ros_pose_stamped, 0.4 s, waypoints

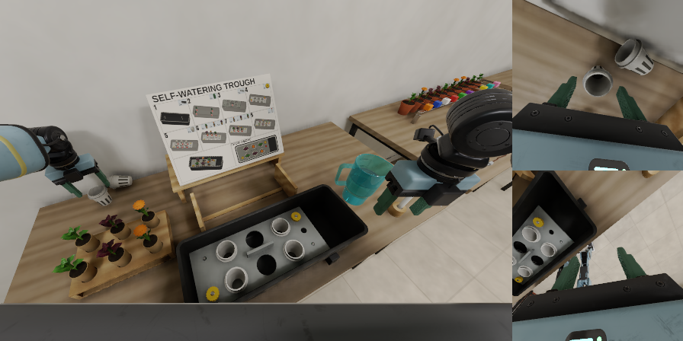R 350 -303 1073, 1 0 -100, 0 -100 0, 69. L 543 573 904, 0 0 -100, 57 -82 0, 74. Base. Head 0 46. Camera 132 0 1414, 70 0 -72, 0 -100 0
right_pose: {position: {x: 0.3496, y: -0.3031, z: 1.0732}, orientation: {x: -1.000, y: 0.001, z: -0.003, w: 0.001}}
right_gripper: {position: 0.0692}
left_pose: {position: {x: 0.5427, y: 0.5728, z: 0.9038}, orientation: {x: 0.955, y: 0.297, z: 0.000, w: 0.002}}
left_gripper: {position: 0.0740}
base: {forward: 0.0000, left: 0.0000, turn_left: 0.000}
head: {pan: -0.001, tilt: 0.799}

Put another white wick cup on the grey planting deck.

right_pose: {position: {x: 0.3496, y: -0.3032, z: 1.0726}, orientation: {x: -1.000, y: 0.001, z: -0.003, w: 0.001}}
left_pose: {position: {x: 0.5418, y: 0.5714, z: 0.8819}, orientation: {x: 0.955, y: 0.296, z: 0.000, w: 0.002}}
left_gripper: {position: 0.0770}
base: {forward: 0.0001, left: -0.0001, turn_left: 0.000}
